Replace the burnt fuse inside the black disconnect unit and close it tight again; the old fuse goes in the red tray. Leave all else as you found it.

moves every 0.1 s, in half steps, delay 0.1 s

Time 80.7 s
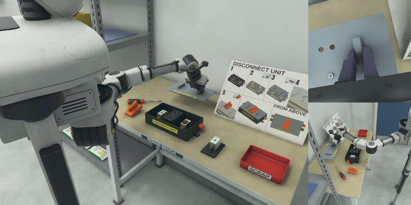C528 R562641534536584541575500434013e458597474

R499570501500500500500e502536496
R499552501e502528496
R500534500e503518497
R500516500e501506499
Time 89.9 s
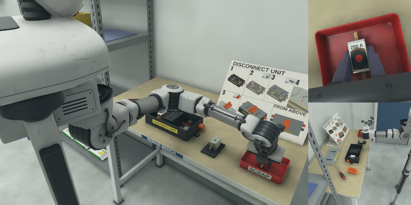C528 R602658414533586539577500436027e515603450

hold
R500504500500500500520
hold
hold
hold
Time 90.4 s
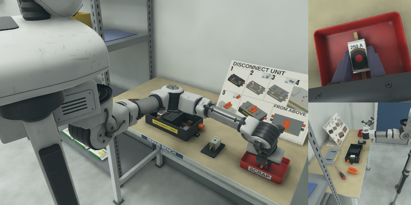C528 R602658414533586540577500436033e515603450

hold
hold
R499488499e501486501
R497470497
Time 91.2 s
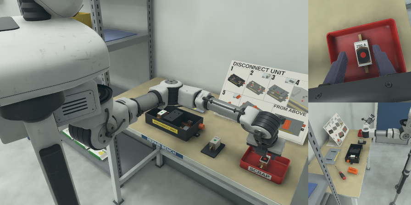C528 R600646414533586540577500436047e514597452

R416468551
R406478557497500503500e413486556
R404484559
R404486559
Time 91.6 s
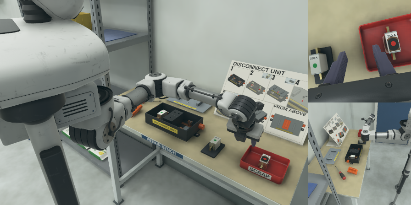C528 R580639426532587538577500436047e495594465

R409484555500498503500
R416488551498498504500
R432490541
R451494532
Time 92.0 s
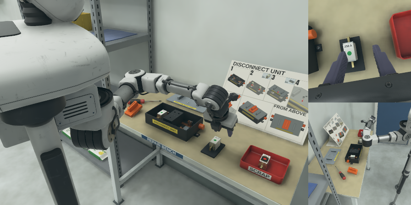C528 R563636437531587538577500436047e475594472

R471496519
R487498507
hold
hold
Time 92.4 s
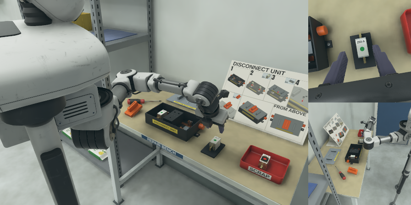C528 R559635439531587538577500436047e470594473

hold
R505514506500502500500
R510530510
R514546515500502500500
R515556516500504500500
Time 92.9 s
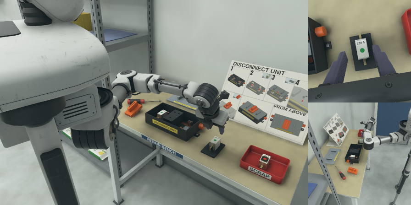C528 R560638440531587537577500436047e470595473

R511560512
R503558506
R501546501
R500532500
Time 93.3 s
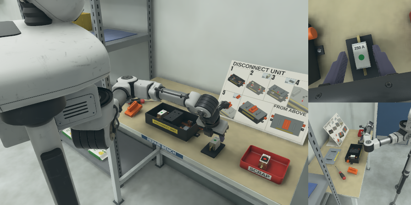C528 R562650442532587537576500434047e469601473

R500516500
R500506500
hold
hold
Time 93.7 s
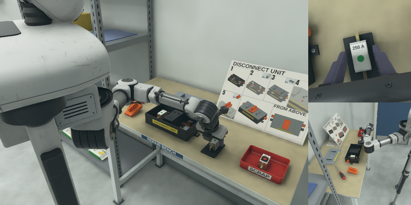C528 R562655442532587537575500434047e469604472

R500500500500500500460
R500500500500500500460
R500500500500500500460
hold
R500500500500500500464
hold
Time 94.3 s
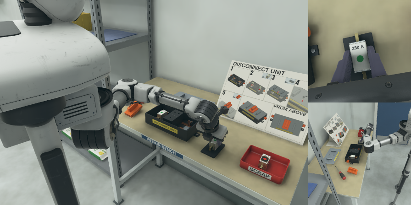C528 R562655442532587537575500434027e469604472

R500490500
R500472500
R494448505
R487428515
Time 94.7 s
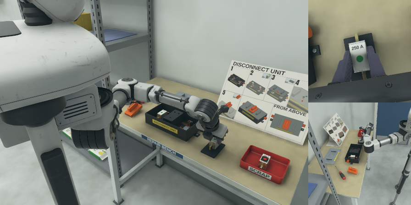C528 R562652442532587537576500434027e469603473

R472432534
R451456559
R436480575e395490505
R430494584e388498497
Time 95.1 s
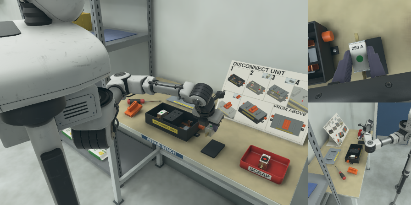C528 R554639452532587537575500434027e454597474

R430498584e390502490
R430500584e397506483
R439508576e412510481
R451528559e436522481
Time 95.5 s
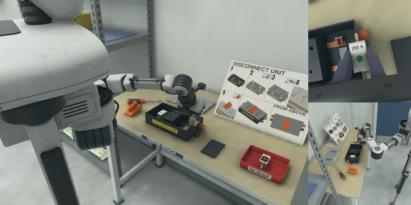C528 R541639467532587537575500434027e437597472

R470540536e462522486
R488542517e482520492
R498530504
R500512500
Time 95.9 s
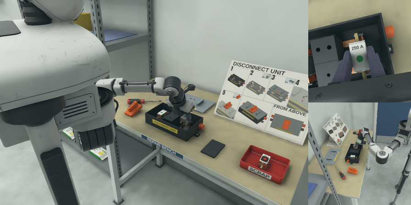C528 R535646476532587537575500434027e427602469

hold
hold
R499510499
R499522499
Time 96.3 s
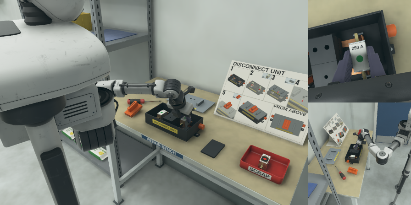C528 R535648476532587537576500434027e427603469

R500526500
R500522500
R499524501
R499520501
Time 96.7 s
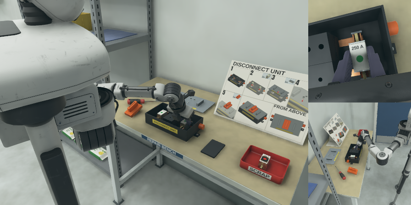C528 R535653476532587537575500434027e427606469

R499524501
R497530503
R497530503
hold
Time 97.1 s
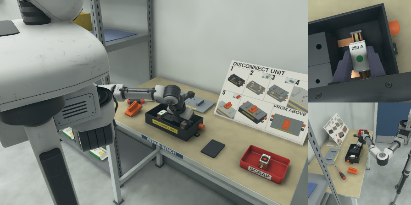C528 R535653476533587538575500434027e427606469

hold
R496518501
R496506501
R496498501
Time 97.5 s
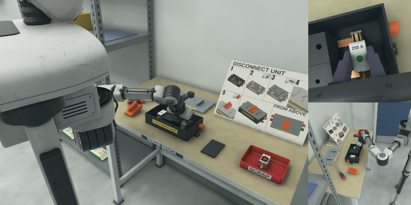C528 R535653476533586538575500434027e427606469

R496494501497500503500
hold
R496492501
hold
hold
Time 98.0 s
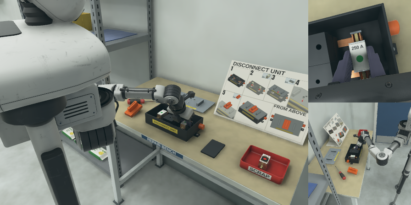C528 R535653476532587537575500434027e427606469

R496480501
R496468501
R496454501
R497464500
R501480499
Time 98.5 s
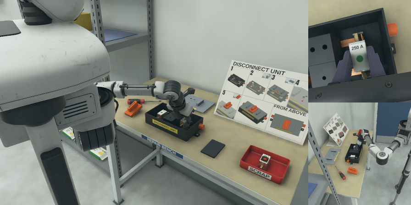C528 R534647476532587536575500434027e427602469

hold
hold
hold
R500512500
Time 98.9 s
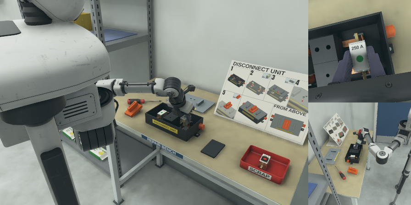C528 R535646476532588536575500434027e427602469

R500524500
R500526500
R499524501
R499522501
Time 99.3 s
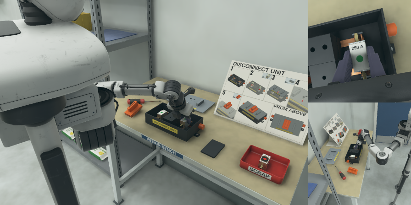C528 R535650476532587537575500434027e427604469

R499522501500500500500
R499520501
R499520501
R497528503
